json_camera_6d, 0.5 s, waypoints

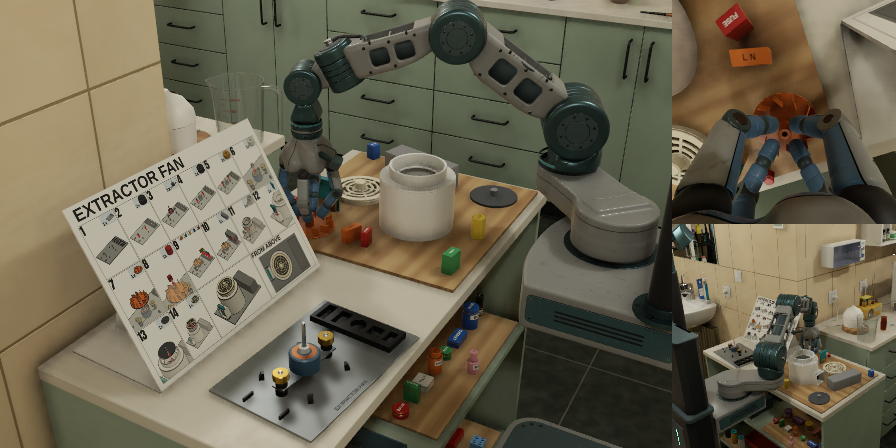R -52 -30 1633, 2 88 48, -98 -7 16, 25, tips 0 -22 158, 22 0 157, 0 22 157, -22 0 157. Base. Camera 797, -1 -88 -47
{"arm": {"position": [-0.052, -0.030, 1.633], "rotation": [-0.173, 0.473, -0.864, -0.985, -0.065, 0.161], "gripper": 0.025, "thumb": [0.000, -0.022, 0.158], "index": [0.022, 0.000, 0.157], "middle": [0.000, 0.022, 0.157], "ring": [-0.022, 0.000, 0.157]}, "base": [0.000, 0.000, 0.000]}

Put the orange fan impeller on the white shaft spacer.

{"arm": {"position": [-0.052, -0.018, 1.640], "rotation": [-0.173, 0.473, -0.864, -0.985, -0.065, 0.161], "gripper": 0.025, "thumb": [0.000, -0.022, 0.157], "index": [0.022, 0.000, 0.158], "middle": [0.000, 0.021, 0.158], "ring": [-0.022, 0.000, 0.158]}, "base": [0.000, 0.000, 0.000]}
